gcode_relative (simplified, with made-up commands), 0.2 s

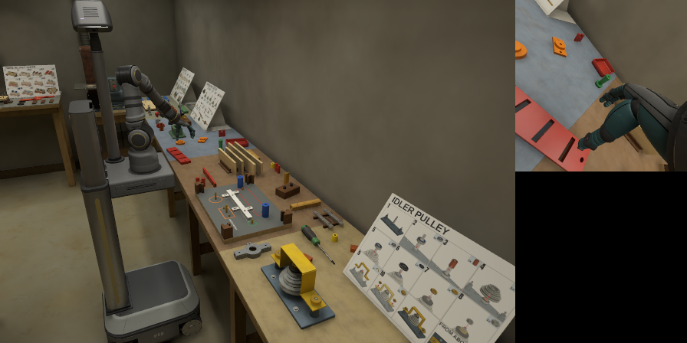R 314 253 125, 0 0 -100, 99 13 0, 72, tips 12 -3 105, 18 82 105, 3 82 106. Base. Camera -92 -1558 765, 39 82 -42, 91 -42 2

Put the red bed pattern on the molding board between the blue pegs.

G91 G1 X-18.7 Y17.8 Z-14.4 A-0.3 B0.4 C0.5 S74.0
